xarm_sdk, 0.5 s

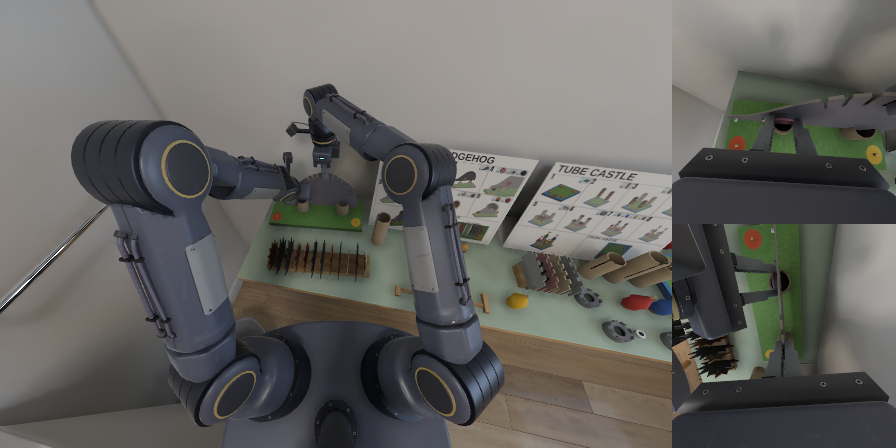R 586 33 193, -1 0 -100, 100 -10 -1, 2. L 576 125 114, 60 -6 -80, -10 -100 0, 27. Base. Head 0 54. Camera 46 1 683, 58 0 -82, 0 -100 0
right.set_servo_cartesian([586.2, 33.1, 192.8, -179.4, 0.2, 84.4])
right.set_gripper_position(18)
left.set_servo_cartesian([576.3, 125.1, 114.3, -179.7, -37.0, -5.7])
left.set_gripper_position(205)
base.move(0.0, 0.0, 0.0)
head.move(-0.1, 54.5)

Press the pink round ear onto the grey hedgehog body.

right.set_servo_cartesian([586.5, 33.2, 191.9, -179.8, 0.2, 84.4])
right.set_gripper_position(126)
left.set_servo_cartesian([576.4, 124.8, 113.4, -179.7, -36.9, -5.7])
left.set_gripper_position(321)
base.move(-0.1, 0.0, 0.0)
head.move(-0.2, 54.4)
